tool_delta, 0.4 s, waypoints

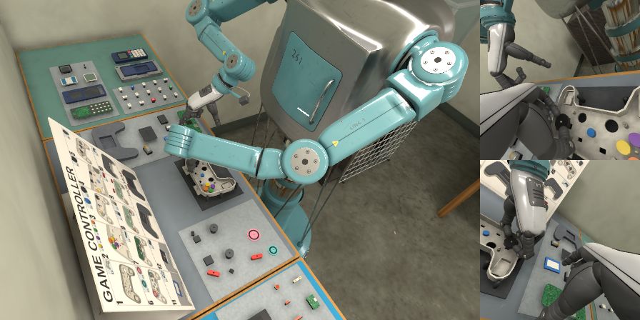R -22 687 718, 0 100 -1, -97 0 -23, 72, tips 15 -12 123, 15 105 124, 6 44 74. L -26 731 597, 0 100 0, -12 0 -99, 12, tips 17 -27 106, 18 -65 108, 6 -43 69. Base. Camera 756, 12 76 64, 99 -15 0

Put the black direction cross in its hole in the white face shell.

Rt500500500i500500500m500500500 L500500500500500500501t500501500i500499500m500500500 B500500500
